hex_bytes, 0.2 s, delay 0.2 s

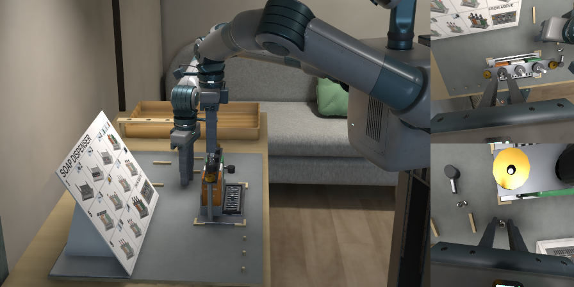R -92 793 1728, 0 100 0, -33 0 -95, 28. L -14 608 1534, 0 100 0, 7 0 100, 25. Base. Camera 1661, 0 37 93, 100 1 0

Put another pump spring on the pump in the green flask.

8007FA803800800800ED68077FF800800800800CE9800800800
